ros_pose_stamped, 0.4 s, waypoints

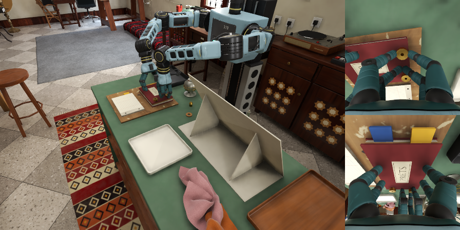R 539 -25 56, -2 40 -92, -100 -4 0, 80, tips 19 -48 131, 19 49 131, -19 48 131, -19 -48 131. L 518 79 53, 0 0 -100, 10 99 0, 19, tips 18 17 131, 19 -18 131, -19 -7 128, -19 7 128. Base. Camera 890 887 621, -36 -70 -62, -89 46 0
right_pose: {position: {x: 0.5387, y: -0.0249, z: 0.0564}, orientation: {x: -0.707, y: 0.677, z: 0.149, w: 0.142}}
right_gripper: {position: 0.0803}
right_thumb: {thumb_x: 0.0187, thumb_y: -0.0480, thumb_z: 0.1309}
right_index: {index_x: 0.0186, index_y: 0.0485, index_z: 0.1312}
right_middle: {middle_x: -0.0186, middle_y: 0.0475, middle_z: 0.1313}
right_ring: {ring_x: -0.0186, ring_y: -0.0481, ring_z: 0.1310}
left_pose: {position: {x: 0.5185, y: 0.0788, z: 0.0527}, orientation: {x: 0.051, y: 0.999, z: 0.000, w: 0.001}}
left_gripper: {position: 0.0190}
left_thumb: {thumb_x: 0.0182, thumb_y: 0.0170, thumb_z: 0.1312}
left_index: {index_x: 0.0186, index_y: -0.0182, index_z: 0.1310}
left_middle: {middle_x: -0.0186, middle_y: -0.0070, middle_z: 0.1276}
left_ring: {ring_x: -0.0186, ring_y: 0.0068, ring_z: 0.1277}
base: {forward: 0.0000, left: 0.0000, turn_left: 0.000}

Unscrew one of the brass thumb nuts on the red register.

right_pose: {position: {x: 0.5384, y: -0.0248, z: 0.0497}, orientation: {x: -0.706, y: 0.677, z: 0.151, w: 0.143}}
right_gripper: {position: 0.0654}
right_thumb: {thumb_x: 0.0187, thumb_y: -0.0463, thumb_z: 0.1310}
right_index: {index_x: 0.0186, index_y: 0.0450, index_z: 0.1321}
right_middle: {middle_x: -0.0186, middle_y: 0.0476, middle_z: 0.1309}
right_ring: {ring_x: -0.0186, ring_y: -0.0485, ring_z: 0.1309}
left_pose: {position: {x: 0.5165, y: 0.0725, z: 0.0521}, orientation: {x: 0.234, y: 0.972, z: 0.000, w: 0.001}}
left_gripper: {position: 0.0362}
left_thumb: {thumb_x: 0.0179, thumb_y: 0.0256, thumb_z: 0.1311}
left_index: {index_x: 0.0186, index_y: -0.0266, index_z: 0.1311}
left_middle: {middle_x: -0.0186, middle_y: -0.0210, middle_z: 0.1301}
left_ring: {ring_x: -0.0186, ring_y: 0.0208, ring_z: 0.1302}
